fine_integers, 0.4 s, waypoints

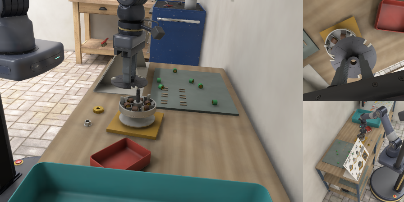R 553 -124 170, 0 0 -100, -2 -100 0, 26. Base. Camera 796 -797 445, -22 87 -44, 96 28 7
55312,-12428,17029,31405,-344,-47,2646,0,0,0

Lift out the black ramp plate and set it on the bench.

49458,-22751,7433,31387,-351,-54,0,-2,-4,1
